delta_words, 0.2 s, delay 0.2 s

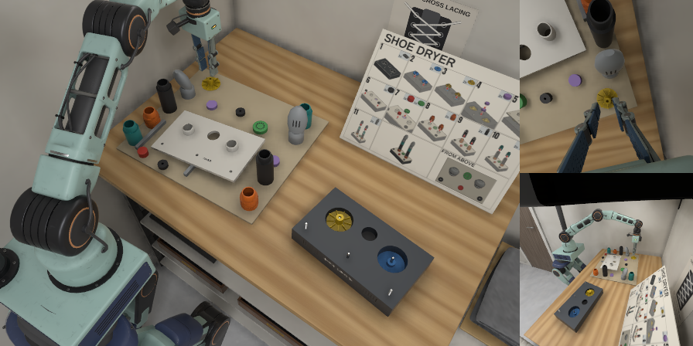R -182 865 1028, 0 100 -1, -79 1 61, 31. Base. Camera 1746, -3 81 59, 100 4 0

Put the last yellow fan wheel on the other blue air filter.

R down 6 away 3 tipaway 0 B500500500
